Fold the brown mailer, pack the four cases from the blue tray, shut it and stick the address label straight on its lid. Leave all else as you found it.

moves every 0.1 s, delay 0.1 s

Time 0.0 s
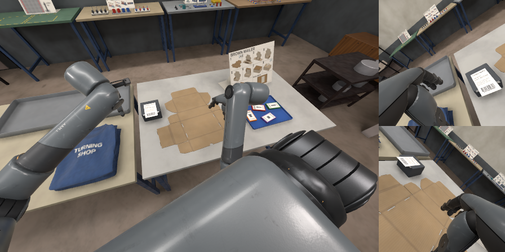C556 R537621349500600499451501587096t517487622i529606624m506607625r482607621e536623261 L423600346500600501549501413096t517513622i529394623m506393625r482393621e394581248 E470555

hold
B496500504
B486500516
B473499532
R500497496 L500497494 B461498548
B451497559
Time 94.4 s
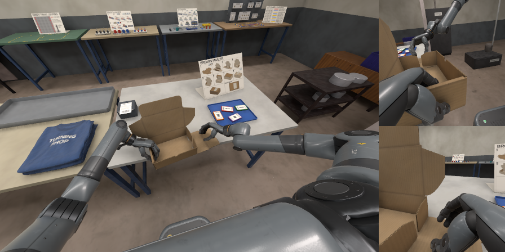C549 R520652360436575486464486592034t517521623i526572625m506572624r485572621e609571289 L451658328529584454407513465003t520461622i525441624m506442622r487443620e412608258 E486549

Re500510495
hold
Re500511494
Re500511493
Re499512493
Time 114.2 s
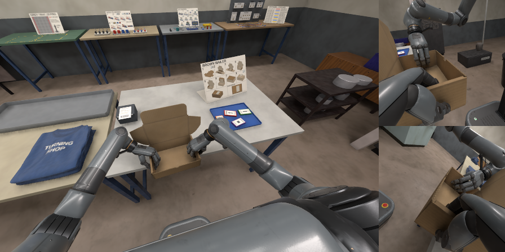C549 R509658332495600499404495473004t517540620i525559623m506561622r486563620e587612272 L453658316524585453404513475003t520461622i525441624m506442622r487444620e410612248 E486549

Rt504526488i499483494
R499499500499500502500t504527487i498482493m500492497r500498500
R500498500499500504500i498481493m500491497
R500497500499500506500
R500496501498500507500t504527486r500497499
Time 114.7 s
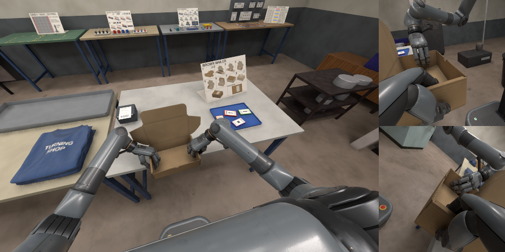C549 R510658332491600498404491474003t517540621i525559624m506560623r486562620e587612272 L453658316524585453404513475003t520461622i525441624m506442622r487444620e410612248 E486549

R500496501498500505500
hold
R500499500500500501500
R500500500
hold
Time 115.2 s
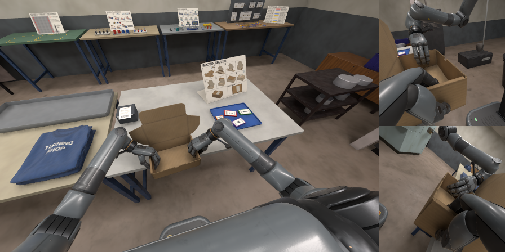C549 R510656332485599496405484474003t517540621i525559624m506560624r486562620e587612271 L453658316525585453404514474003t520461622i525441624m506442622r487444620e410612248 E486549

hold
R500500500492500497500
R500500500484500495500t503521490i499485493m500492496
R499500500481500494500t503515494i499488495m500494497r500499500
R499500499481500494500t502511496i499491496m500495498
R500500499481500494500t502508498i500492498m500497499
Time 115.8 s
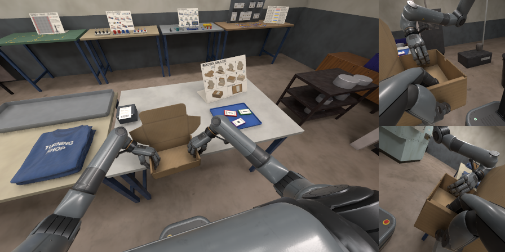C549 R510657331491597477404485477004t517540621i525559624m506560623r486562620e584611278 L453658316524585453404513475003t520461622i525441624m506442622r487444620e410612248 E486549

R500501499480501494500t501506498i500494498
R500501499481501494500t501505498m500498499 Li499516494m500506497r500505498
R500502499482500494500t502505499i500495499
R500506499489500496500t502505499i500496499m500499500r500501500
R499511499m500498500 L499502500
